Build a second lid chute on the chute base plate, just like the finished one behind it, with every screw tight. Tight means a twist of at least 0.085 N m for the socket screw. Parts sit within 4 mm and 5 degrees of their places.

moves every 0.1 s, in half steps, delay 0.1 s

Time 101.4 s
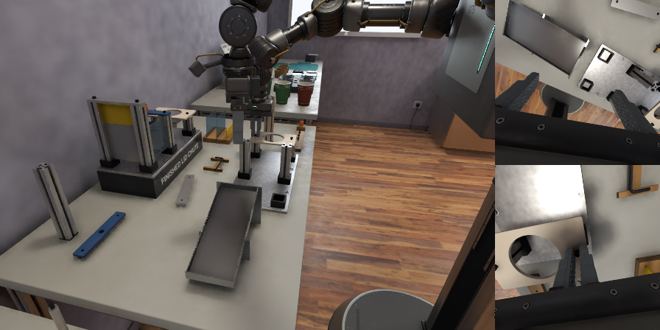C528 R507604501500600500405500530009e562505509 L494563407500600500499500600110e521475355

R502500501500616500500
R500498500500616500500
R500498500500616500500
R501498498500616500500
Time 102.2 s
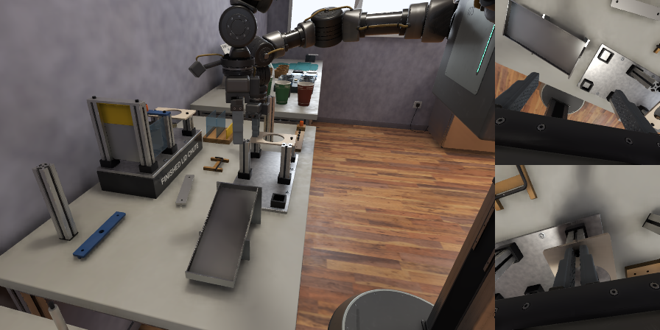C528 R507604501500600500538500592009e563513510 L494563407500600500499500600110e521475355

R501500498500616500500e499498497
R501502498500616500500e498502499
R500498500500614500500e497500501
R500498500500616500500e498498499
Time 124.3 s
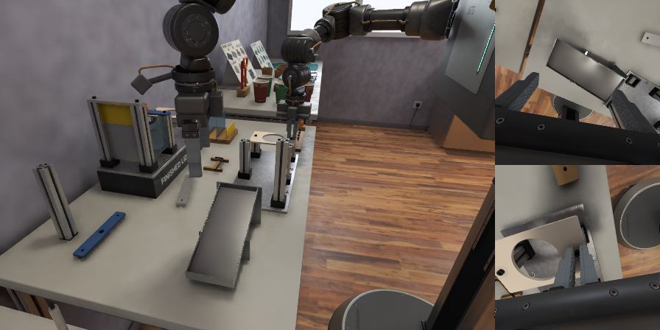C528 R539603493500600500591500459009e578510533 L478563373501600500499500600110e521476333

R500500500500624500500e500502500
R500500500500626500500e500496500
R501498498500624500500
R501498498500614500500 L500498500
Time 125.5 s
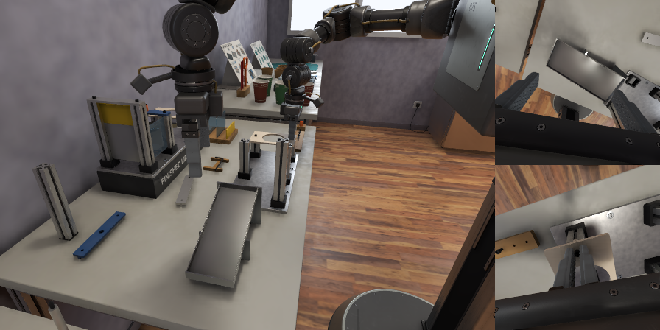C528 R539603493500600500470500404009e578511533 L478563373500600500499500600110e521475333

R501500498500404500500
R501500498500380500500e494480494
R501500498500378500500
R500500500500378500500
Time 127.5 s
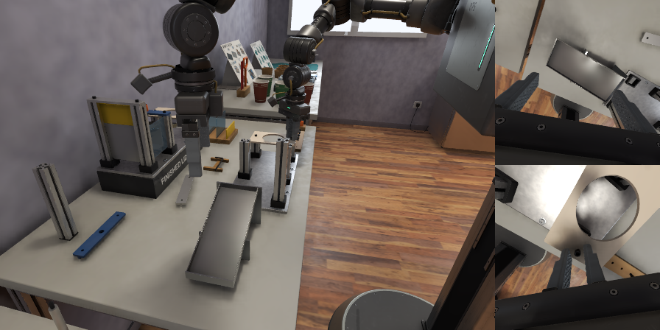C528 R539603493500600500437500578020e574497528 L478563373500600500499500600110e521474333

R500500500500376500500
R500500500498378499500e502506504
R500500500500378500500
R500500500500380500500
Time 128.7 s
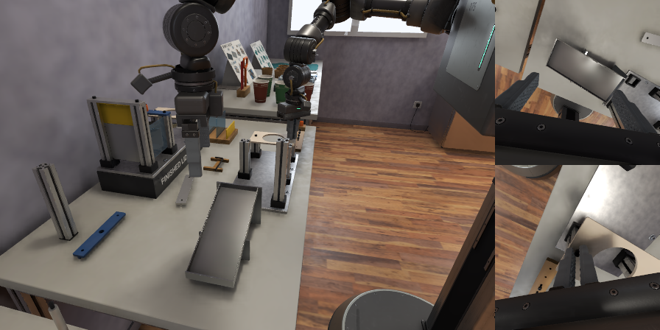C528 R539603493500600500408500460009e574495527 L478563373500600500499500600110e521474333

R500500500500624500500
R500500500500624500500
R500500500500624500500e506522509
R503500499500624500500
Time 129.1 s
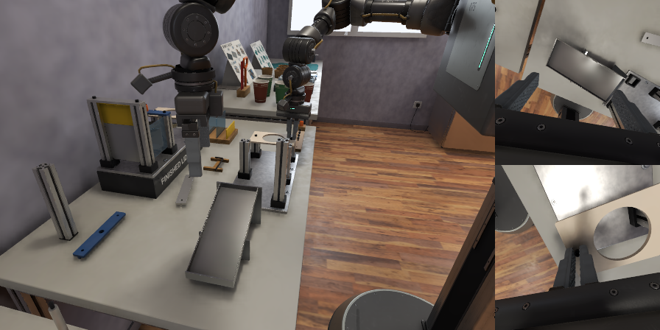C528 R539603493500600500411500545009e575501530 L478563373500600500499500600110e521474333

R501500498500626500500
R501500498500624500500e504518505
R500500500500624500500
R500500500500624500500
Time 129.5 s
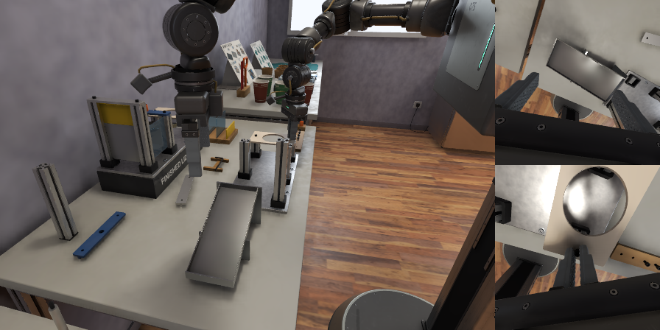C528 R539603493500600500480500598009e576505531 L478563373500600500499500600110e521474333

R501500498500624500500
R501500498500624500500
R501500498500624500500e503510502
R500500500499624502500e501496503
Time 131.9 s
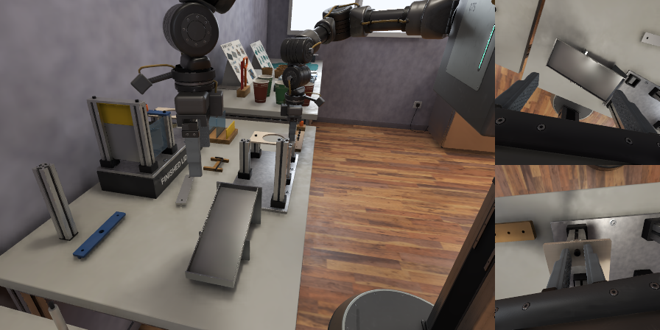C528 R539604493500600501501501400021e578511533 L478563373500600500499500600110e521475333

R500500500498376499500
R500500500498376499500
R502502501500376500500
R500498500500376500500e492476495
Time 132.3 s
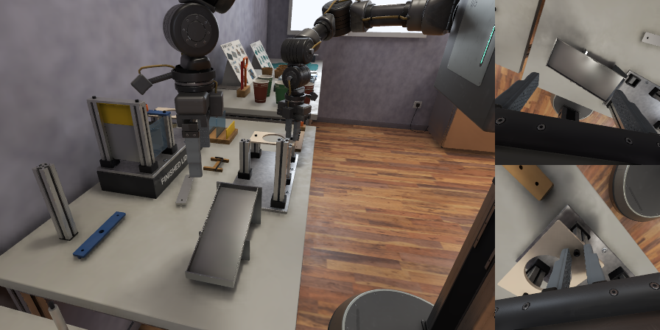C528 R540604493501600500579499438021e577507532 L478563373500600500499500600110e521474333

R500498500500376500500
R501498498500376500500e492472490
R500498500500378500500
R502500501500376500500
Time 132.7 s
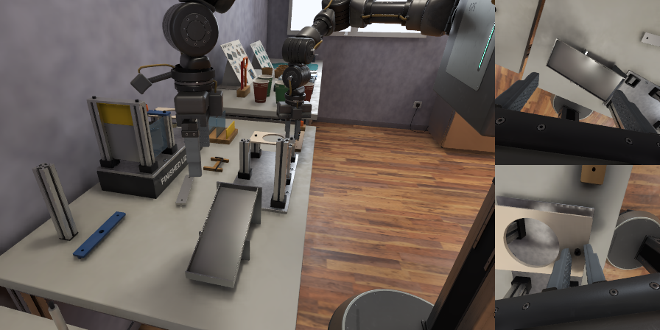C528 R539603493500600500598500522021e575502530 L478563373500600500499500600110e521474333

R500500500499376502500e495476492
R500500500499376502500
R500500500500376500500e498494496
R500500500500376500500
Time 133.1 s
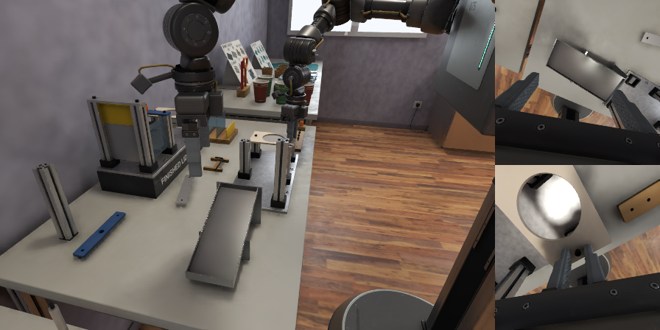C528 R539604493500600500545500589021e574497528 L478563373500600500499500600110e521474333

R500500500500376500500e502504504
R502500501500376500500
R502500501500378500500e502502504
R500498500500376500500
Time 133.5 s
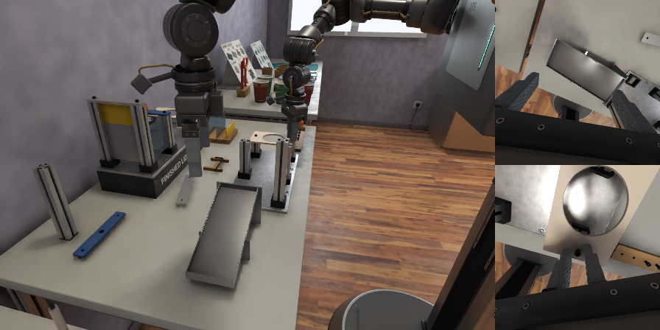C528 R539604493500600500459500591021e574497528 L478563373500600500499500600110e521474333

R500500500500374500500e502504504
R500500500500374500500
R500500500500376500500e500502500
R500498500500378500500e500500500
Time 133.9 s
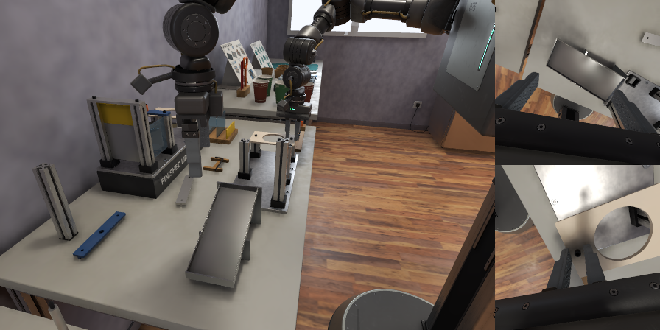C528 R539604493500600500403500525021e574497528 L478563373500600500499500600110e521475333

R501500498500378500500
R500500500500384500480
R500500500500424500500
hold
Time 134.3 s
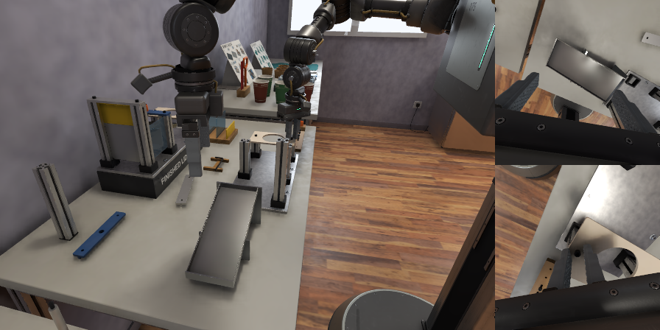C528 R539604493500600500416500446012e574496527 L478563373500600500499500600110e521474333

hold
R500500500500508500500
R501500498500550500500
R500500500500594500500
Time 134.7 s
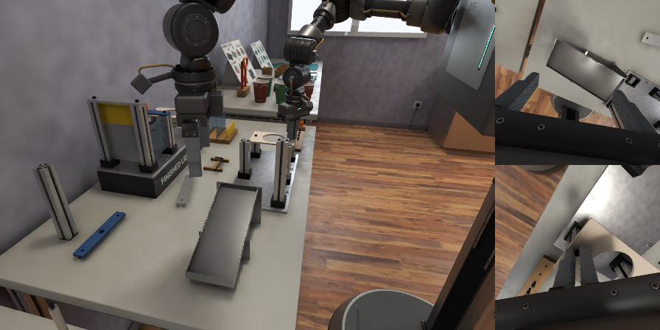C528 R539604493500600500416500445009e573495527 L478563373500600500499500600110e521474333

R500500500500620500500
R500500500500624500500
R500500500500624500500
R500500500500624500500e506520509
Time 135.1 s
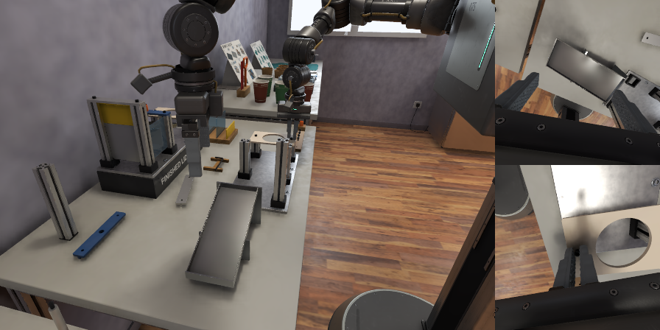C528 R539604493500600500403500526009e575500529 L478563373500600500499500600110e521474333

R500500500500624500500
R501500498500624500500
R501500498500622500500
R500500500500622500500e504516505
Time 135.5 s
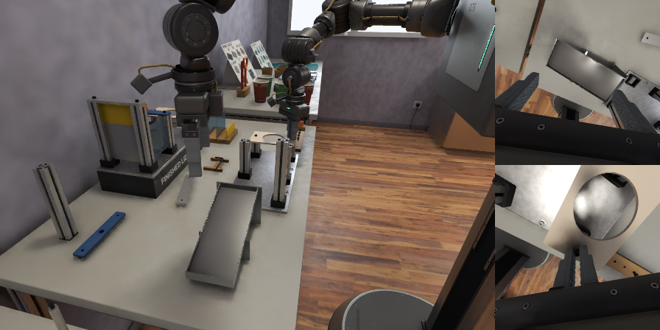C528 R539604493500600500459500591009e576505531 L478563373500600500499500600110e521475333

R500500500500624500500
R501500498500624500500
R501500498500626500500
R500498500500624500500e500506500
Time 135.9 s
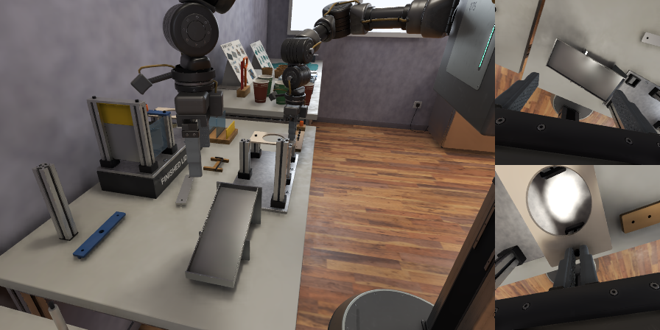C528 R539604493500600500545500589009e577509532 L478563373500600500499500600110e521474333

R500498500500624500500e498496499
R500498500500624500500
R501500498500624500500e498502499
R500498500500624500500e498496499
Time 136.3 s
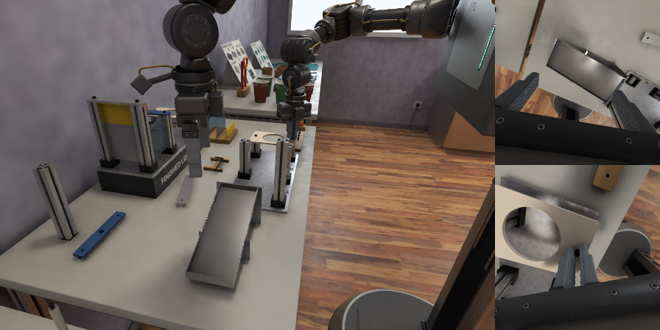C528 R539604493500600500598500521009e578510533 L478563373500600500499500600110e521475333

R500498500500624500500
R501500498500624500500e500498500
R500500500500624500500
R500498500500624500500e498494499
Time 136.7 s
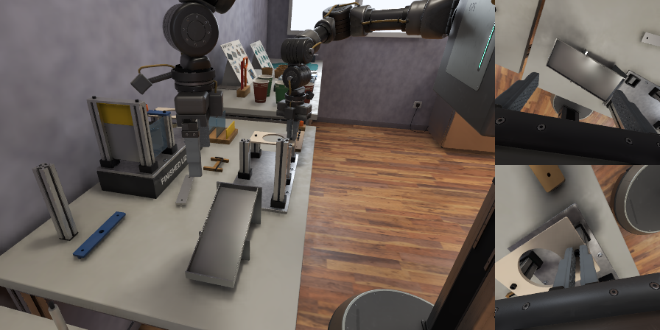C528 R539604493500600500578500438009e578510533 L478563373500600500499500600110e521475333

R502500501500624500500e498496499
R501498498500624500500
R501500498500624500500
R500500500500616500500e503516502
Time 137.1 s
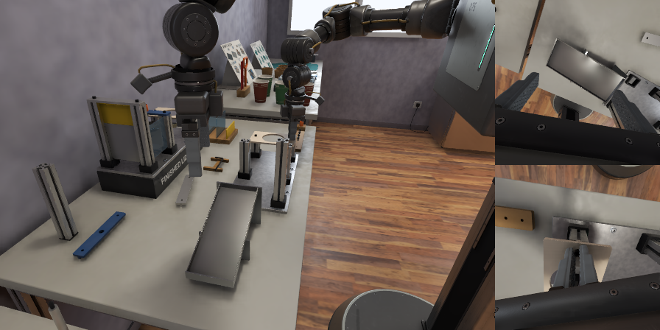C528 R539604493500600500500500400009e578510533 L478563373500600500499500600110e521474333

R500498500500574500500
R500498500500530500500
hold
hold
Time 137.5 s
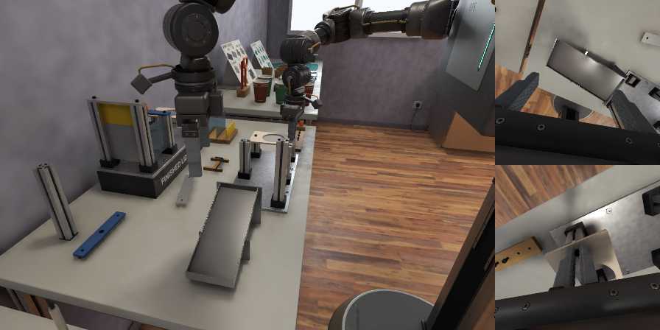C528 R539604493500600501457501410009e578513533 L478563373500600500499500600110e521475333

R501500498500450500511
R501500498500400500500
R500500500498378499500e498478499
R500500500498376499500
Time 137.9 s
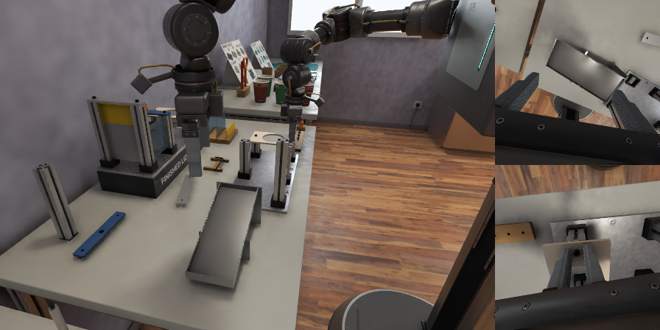C528 R539604493500600500500500400020e578512533 L478563373500600500499500600110e521475333

R500500500500374500500
R501500498500376500500e494478494 Le500500500
R502500501500376500500
R500498500500376500500
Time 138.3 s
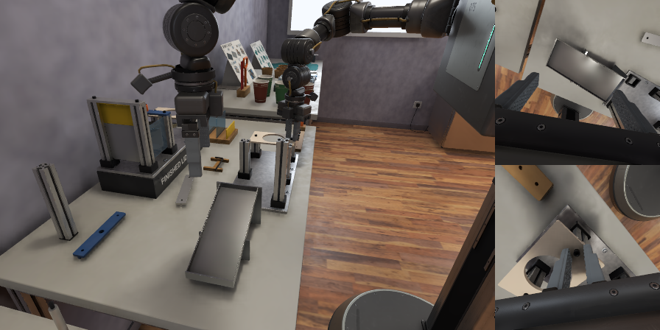C528 R539604493500600500578500437020e577507532 L478563373500600500499500600110e521475333

R500500500500376500500e493476493
R500498500500376500500
R500500500500376500500
R500500500500378500500e494476491
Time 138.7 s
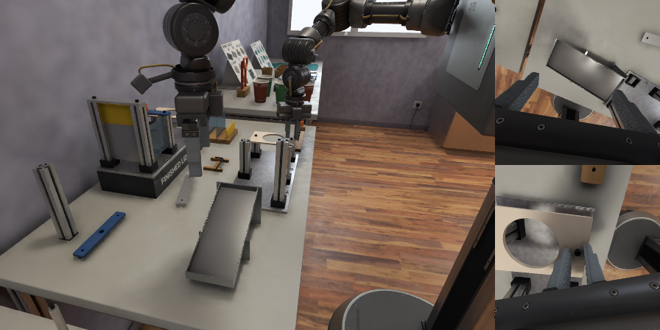C528 R539604493500600500598500522020e575503530 L478563373500600500499500600110e521474333

R502500501500376500500
R500498500500376500500
R500498500500376500500e498492496
R500498500500376500500
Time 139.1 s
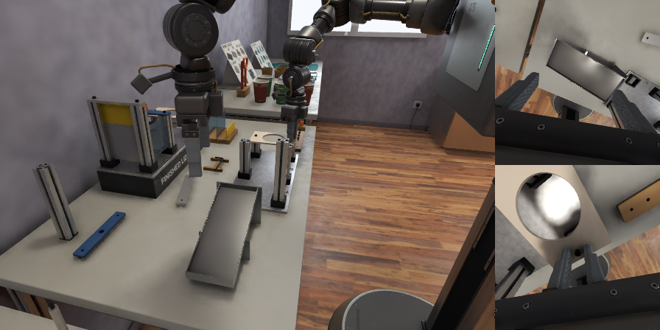C528 R539604493500600500545500589020e574498528 L478563373500600500499500600110e521475333

R502500501498376499500e502500504
R500500500498376499500
R500502500500378500500e500500500
R500500500500376500500e500500500
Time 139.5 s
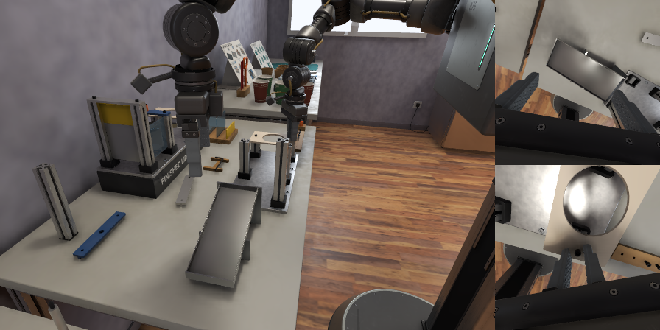C528 R539604493500600500459500591020e574497528 L478563373500600500499500600110e521474333

R501500498500374500500e502504504
R500498500500376500500e502502504
R502500501500376500500
R502500501500376500500e502500504
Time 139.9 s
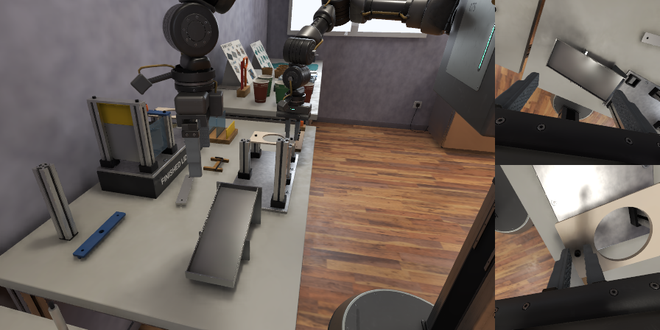C528 R539604493500600500404500526020e574498528 L478563373500600500499500600110e521475333

R500500500500376500500
R500500500500384500480
R500500500500424500500
hold
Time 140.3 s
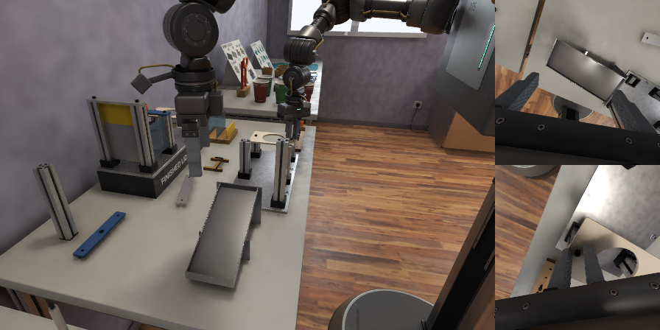C528 R539604493500600500416500446011e574496527 L478563373500600500499500600110e521474333

hold
R500498500500508500500
R500498500500550500500
R500500500500596500500
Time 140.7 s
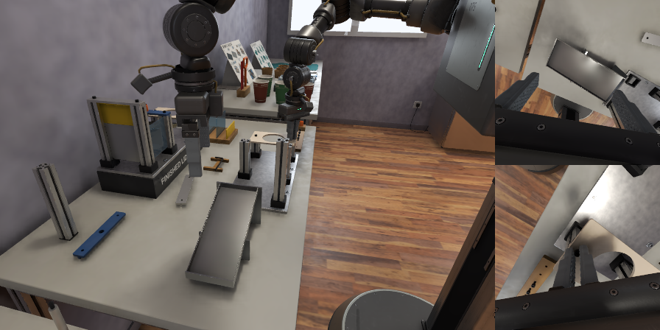C528 R539604493500600500416500445009e573496527 L478563373500600500499500600110e521474333

R500500500500620500500
R500500500500622500500
R500498500500624500500e507518511
R501500498500626500500
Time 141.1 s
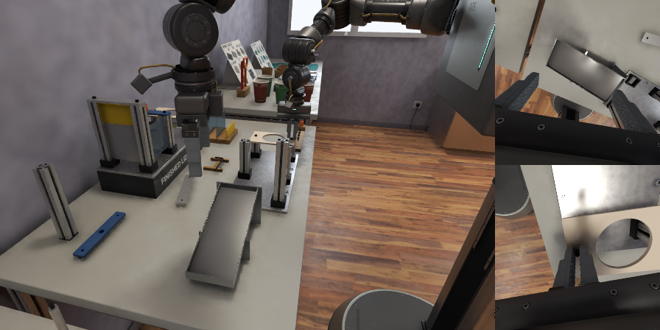C528 R539604493501600500403500526009e575500529 L478563373500600500499500600110e521474333

R501500498500624500500
R500500500500622500500
R500498500500624500500
R500498500502624501500e504518505
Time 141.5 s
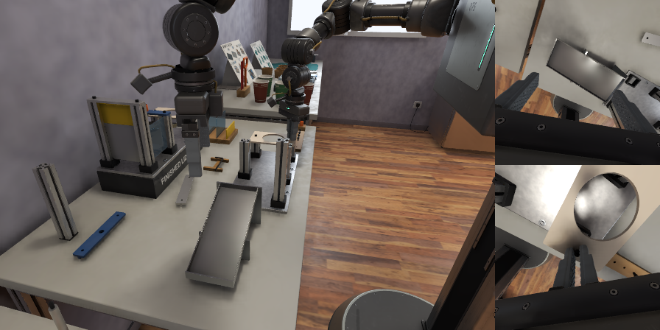C528 R539604493501600500459500591009e576505531 L478563373500600500499500600110e521474333

R501498498502624501500
R501500498500624500500
R500500500500624500500e505516503
R500500500500624500500e502500501
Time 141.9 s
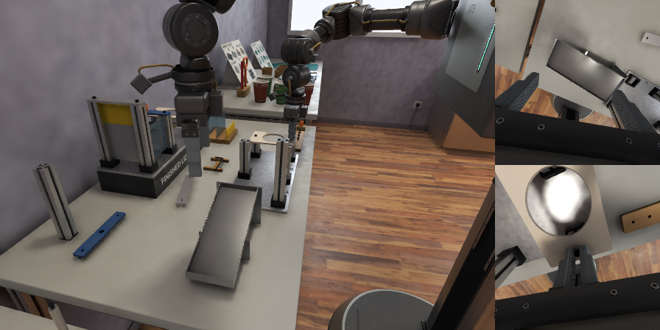C528 R539604493500600500545500589009e578510532 L478563373500600500499500600110e522475333

R501498498500624500500e500496500
R503500499500624500500
R500498500500624500500e500498500
R502500501500624500500
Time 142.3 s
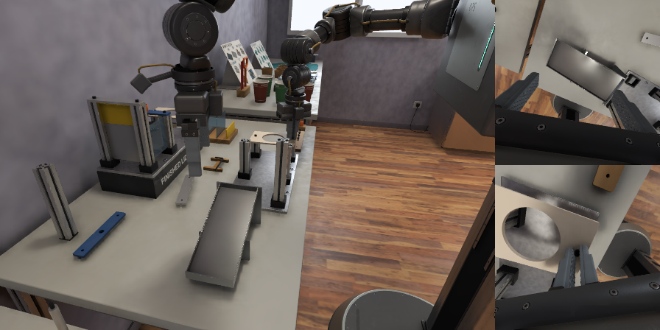C528 R539604493500600500598500521009e578511533 L478563373500600500499500600110e521474333

R500498500500624500500e500496500
R501500498500624500500e500496500
R501498498500624500500
R501498498500624500500e498496499
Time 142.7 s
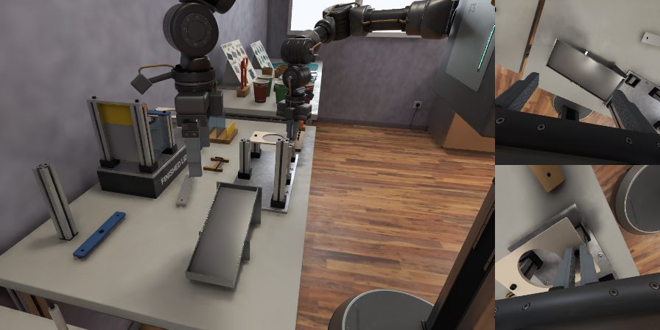C528 R539604493500600500578500437009e578510533 L478563373500600500499500600110e521475333

R500498500500624500500e500494500
R500498500500624500500
R501500498500624500500e507514504
R501500498500616500500
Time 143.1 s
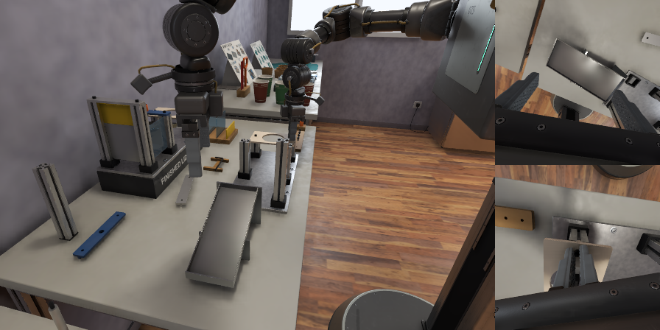C528 R539604493500600500501500400009e578511533 L478563373500600500499500600110e522475333

R500498500500574500500
R500500500498530499500
R500498500
hold
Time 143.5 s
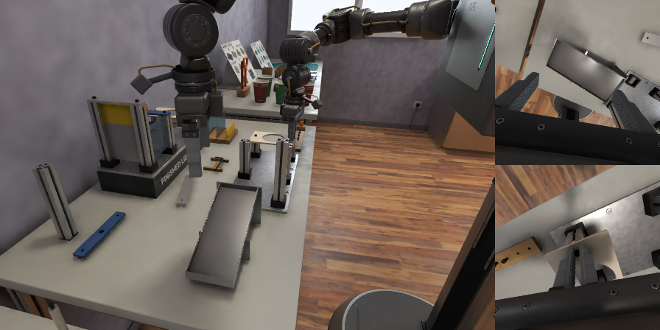C528 R539604493501600500458500409009e578513533 L478563373500600500499500600110e521475333

R501498498499492502511
R501500498499452502500
R500500500500408500500
R500500500500382500500e495480497
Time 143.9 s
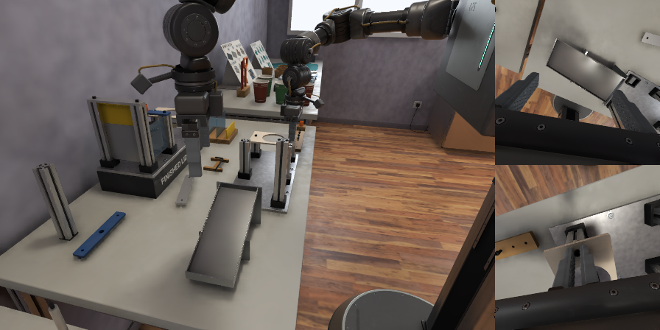C528 R539604493500600500479500402017e579513533 L478563373500600500499500600110e521474333

R500500500500378500500
R500500500500376500500e494472494
R500498500500378500500
R502500501500378500500
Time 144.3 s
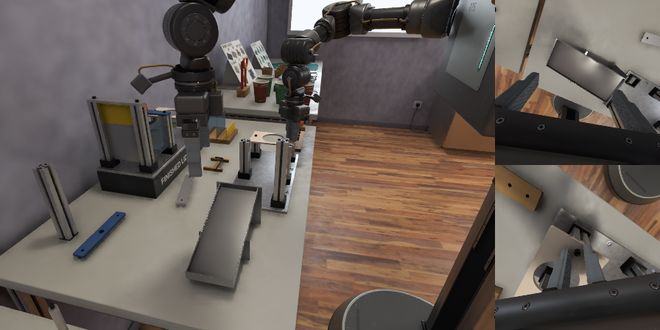C528 R539604493500600500561500421020e577509532 L478563373500600500499500600110e521474333

R502502501500376500500
R500498500500376500500e493476493
R501498498500376500500
R501498498500378500500
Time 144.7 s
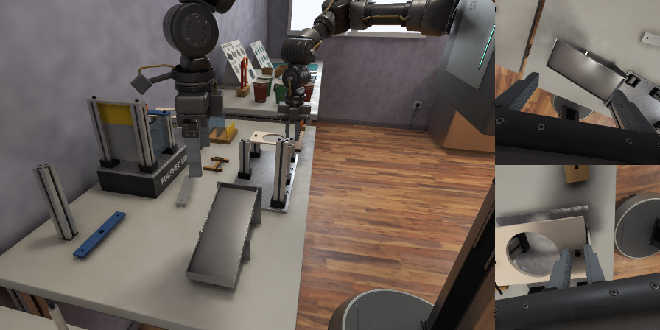C528 R539604493500600500600500497020e576504531 L478563373500600500499500600110e521474333

R500500500500378500500e494476494
R499500502500380500500
R500500500500378500500
R500500500500378500500
